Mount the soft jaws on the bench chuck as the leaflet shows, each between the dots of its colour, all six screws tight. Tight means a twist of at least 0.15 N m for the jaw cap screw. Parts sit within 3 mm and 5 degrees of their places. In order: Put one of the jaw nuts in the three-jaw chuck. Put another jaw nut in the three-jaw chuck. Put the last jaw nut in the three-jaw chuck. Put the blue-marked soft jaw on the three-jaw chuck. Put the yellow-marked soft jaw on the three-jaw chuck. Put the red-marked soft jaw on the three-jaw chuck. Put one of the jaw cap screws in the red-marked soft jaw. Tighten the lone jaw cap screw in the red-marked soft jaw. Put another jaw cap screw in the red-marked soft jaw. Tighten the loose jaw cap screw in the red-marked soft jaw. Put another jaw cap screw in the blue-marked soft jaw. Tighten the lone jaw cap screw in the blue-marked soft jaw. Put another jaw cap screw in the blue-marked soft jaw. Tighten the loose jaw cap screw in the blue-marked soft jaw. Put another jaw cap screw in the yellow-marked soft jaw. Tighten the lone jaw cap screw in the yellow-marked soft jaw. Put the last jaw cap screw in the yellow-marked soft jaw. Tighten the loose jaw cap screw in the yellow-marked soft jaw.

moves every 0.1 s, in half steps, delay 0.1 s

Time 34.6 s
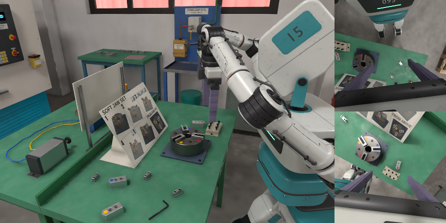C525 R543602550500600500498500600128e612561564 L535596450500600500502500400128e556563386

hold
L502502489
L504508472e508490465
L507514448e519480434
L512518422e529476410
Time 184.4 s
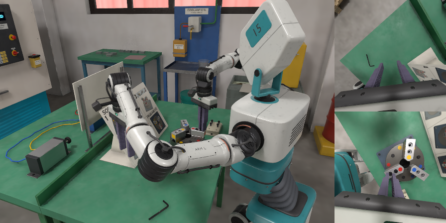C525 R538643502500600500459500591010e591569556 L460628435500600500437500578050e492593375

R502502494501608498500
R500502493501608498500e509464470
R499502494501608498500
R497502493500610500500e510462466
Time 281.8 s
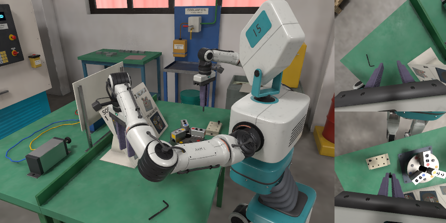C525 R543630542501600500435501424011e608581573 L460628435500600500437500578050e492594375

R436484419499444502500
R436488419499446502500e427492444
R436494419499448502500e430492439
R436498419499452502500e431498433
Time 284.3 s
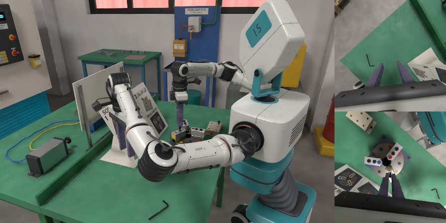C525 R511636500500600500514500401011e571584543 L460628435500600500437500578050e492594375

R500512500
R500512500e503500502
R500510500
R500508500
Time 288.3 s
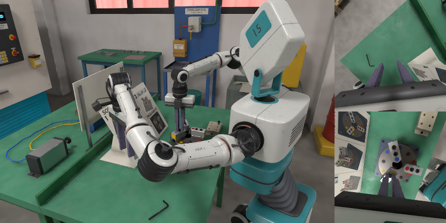C525 R511643500500600499593500464011e578565533 L460628435500600500437500578050e492594375

hold
hold
hold
R499500497500492500500
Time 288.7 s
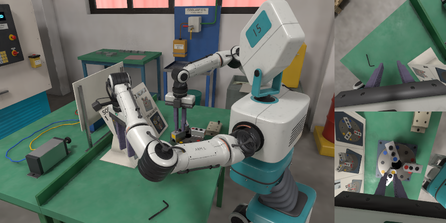C525 R511643501500600500593500463022e579564533 L460628435500600500437500578050e492594375

R501500498500454500500
R500502500500412500500
R500502500500392500500e492526521
R500500500500390500500
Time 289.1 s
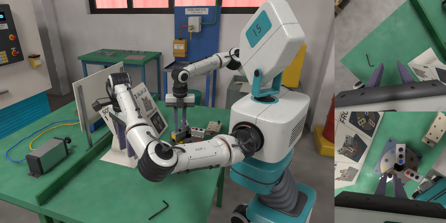C525 R511643501500600500600500506022e578567535 L460628435500600500437500578050e492594375

R500500500500390500500e492522516
R500500500500390500500
R500500500500390500500
R500502500501390498500e492522509
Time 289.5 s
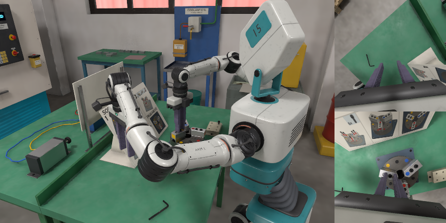C525 R511643500500600500562500578022e576572539 L460628435500600500437500578050e492594375

R500502500500390500500
R501500498500390500500
R500500500500390500500e494516506
R500500500500390500500
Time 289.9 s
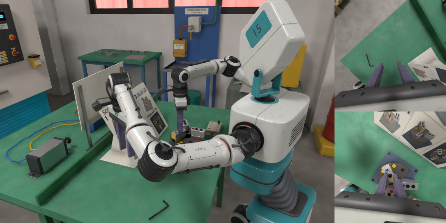C525 R511643501500600500474500597022e574578542 L460628435500600500437500578050e492594375

R500500500502390501500
R500500500502390501500e494518506
R500500500500390500500
R500500500500390500500e495516504
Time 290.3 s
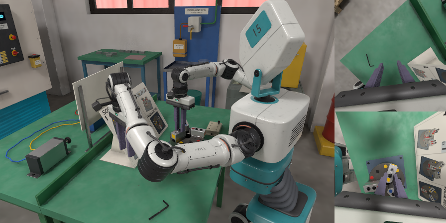C525 R511643500500600500411500545022e573583543 L460628435500600500437500578050e492594375

R500502500500390500500
R500500500500390500500e494514501
R498500499500390500500
R500500500500390500500
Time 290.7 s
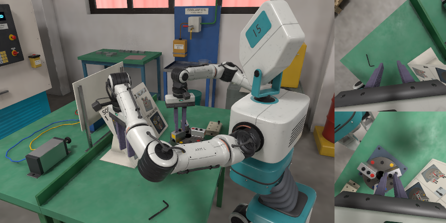C525 R511643501500600500403500475022e572585544 L460628435500600500437500578050e492594375

R500502500500390500500e496512502
R500500500500390500500
R501500498500390500500
R500500500499394502500e498510503
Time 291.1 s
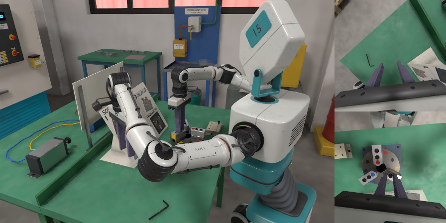C525 R511643500501600500454500411022e571588544 L460628435500600500437500578050e492594375

R500500500500410500500
R500500500500432500500
R500500500500462500500
hold
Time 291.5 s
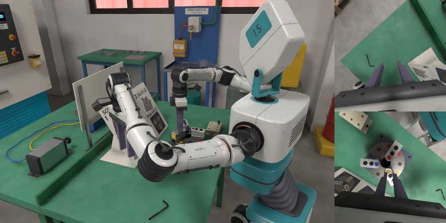C525 R511643500500600500512500401022e570591544 L460628435500600500437500578050e492594375

R500500500
R500500500500502500478
hold
R500500500500500500500
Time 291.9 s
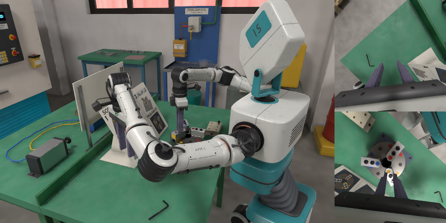C525 R511643501500600500514500401022e570591545 L460628435500600500437500578050e492594375

hold
hold
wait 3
R499500502500544500500
R499500502500590500500e504486500
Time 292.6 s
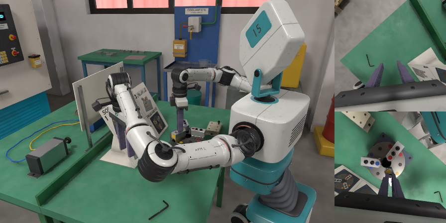C525 R511643500500600500510500401011e570591545 L460628435500600500437500578050e492594375

R499500502500606500500
R499500502502606501500
R499500502502606501500e504486498
R499500502500608500500
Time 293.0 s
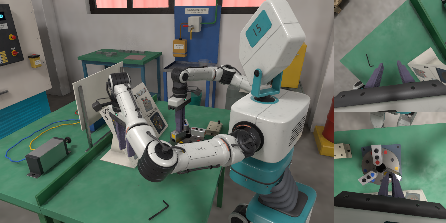C525 R511643500500600500429500429010e571588545 L460628435500600500437500578050e492594375

R499500502500608500500e505482496
R499500502501606498500
R499500502503606499500
R499500502502606501500e505482496
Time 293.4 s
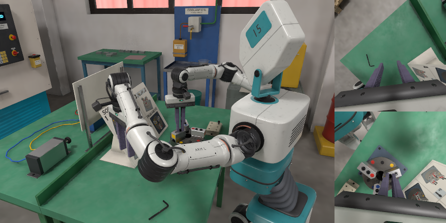C525 R511643500500600500400500492011e572586544 L460628435500600500437500578050e492594375

R499500502500606500500
R499500502500606500500e506480494
R499500502500606500500
R499500502501608498500
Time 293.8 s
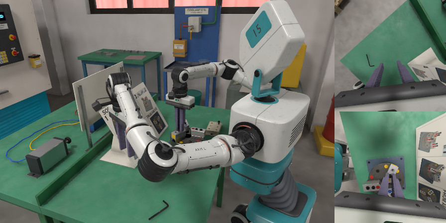C525 R511643500500600500432500573010e573581543 L460628435500600500437500578050e492594375

R500500500501608498500e505480492
R500500500502606501500
R500500500502606501500e508476491
R500500500500606500500
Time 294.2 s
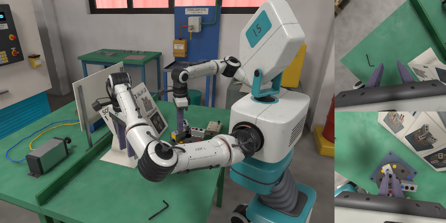C525 R511643500500600500496500600010e574578542 L460628435500600500437500578050e492594375

R500500500500606500500e508478488
R500500500500606500500
R500500500500606500500e507476485
R500500500500606500500
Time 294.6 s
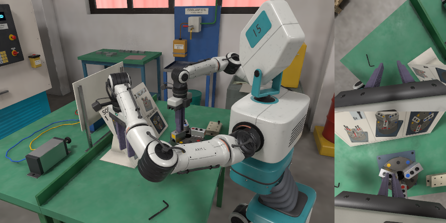C525 R511643500500600500576500565010e576572539 L460628435500600500437500578050e492594375

R500500500500606500500e508476484
R500500500500606500500
R500500500500606500500e507476481
R500500500500600500514
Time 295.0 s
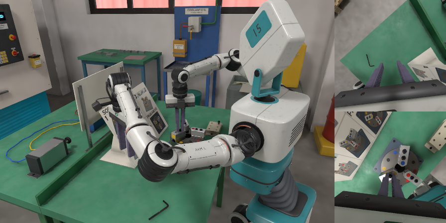C525 R511643500500600500600500500010e577568536 L460628435500600500437500578050e492594375

R500500500500562500512
R500500500500522500500
hold
hold
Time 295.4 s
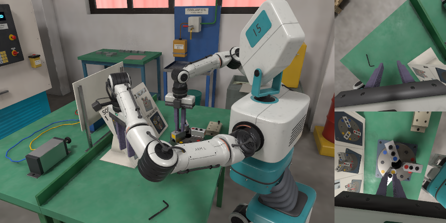C525 R511643500500600500593500462022e578565534 L460628435500600500437500578050e492594375

hold
R500500500500492500500
R500500500500452500500e498508506
R500500500500412500500
